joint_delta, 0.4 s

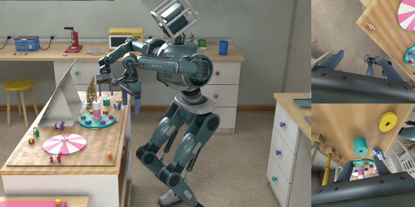R joints 108 95 -122 125 -71 51 -49, 356 -287 85, 25 57 -78, -92 39 0, 60. L joints 121 53 -110 82 108 -98 27, 500 344 255, 0 0 -100, 0 -100 0, 110. Torso joints 304. Base. Camera 1171 1700 887, -47 -80 -38, -86 51 0

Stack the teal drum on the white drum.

R495504498496499503485500 B500500500
